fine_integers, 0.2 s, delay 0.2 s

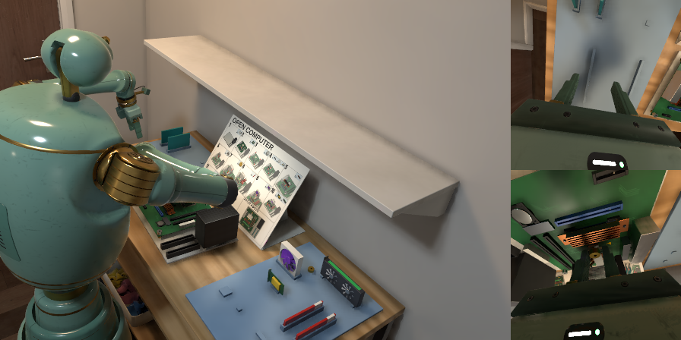R 396 -3 63, 45 -13 -88, 29 96 0, 24. L 487 325 147, 20 -4 -98, -23 -97 0, 60. Base. Camera -404 -942 964, 68 51 -53, 66 -75 11
39623,-286,6259,3871,26314,-938,2385,48675,32532,14711,30845,-3537,3203,5951,0,0,0

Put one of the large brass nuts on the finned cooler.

40239,-662,6280,3879,26312,-939,2383,48672,32527,14697,30845,-3539,3203,5951,3,-3,1
